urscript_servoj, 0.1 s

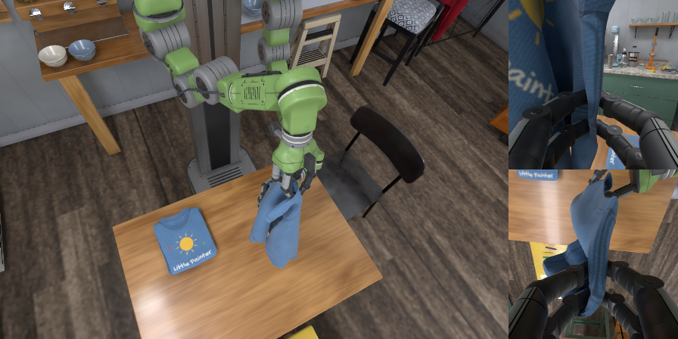R joints -13 61 61 8 62 -155 -20, 661 -77 600, 25 0 -97, -12 99 -3, 0, tips 17 -5 148, 18 9 148, -18 7 148, -18 -7 148. L joints -7 -6 39 61 109 -75 26, 578 -86 338, 33 -94 0, -94 -33 0, 0, tips 19 6 148, 18 -9 148, -18 -10 148, -18 6 148. Torso joints 813. Base. Camera 881 -328 1205, -43 27 -86, 43 90 6
servoj([-0.2301, 1.0590, 1.0721, 0.1365, 1.0889, -2.7056, -0.3496]) # right
rq_move(255) # right
set_thumb([0.017, -0.005, 0.148]) # right
set_index([0.018, 0.009, 0.148]) # right
set_middle([-0.018, 0.007, 0.148]) # right
set_ring([-0.018, -0.007, 0.148]) # right
servoj([-0.1151, -0.0991, 0.6867, 1.0594, 1.9026, -1.3161, 0.4547]) # left
rq_move(255) # left
set_thumb([0.019, 0.006, 0.148]) # left
set_index([0.018, -0.009, 0.148]) # left
set_middle([-0.018, -0.010, 0.148]) # left
set_ring([-0.018, 0.006, 0.148]) # left
set_torso([0.813])
set_base([0.000, 0.000, 0.0000])

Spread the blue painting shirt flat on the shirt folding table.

set_thumb([0.018, 0.025, 0.128]) # right
set_index([0.018, -0.033, 0.119]) # right
set_middle([-0.018, -0.034, 0.119]) # right
set_ring([-0.018, 0.033, 0.119]) # right
rq_move(254) # left
set_thumb([0.019, -0.024, 0.129]) # left
set_index([0.018, 0.034, 0.119]) # left
set_middle([-0.018, 0.031, 0.120]) # left
set_ring([-0.018, -0.033, 0.119]) # left
set_base([0.000, 0.000, -0.0002])
